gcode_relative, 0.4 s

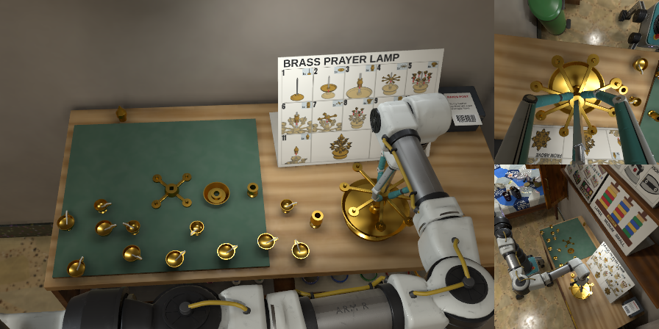R 421 -652 130, 0 2 -100, 42 91 2, 24, tips 0 -14 198, 14 7 200, -21 14 199. Base. Camera -177 -256 1183, 55 -6 -83, -7 -100 3

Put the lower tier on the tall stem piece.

G91 G1 X0.0 Y0.0 Z-1.5 A0.0 B0.0 C0.0 S9.0
M100 (middle) 0.2 1.3 0.2
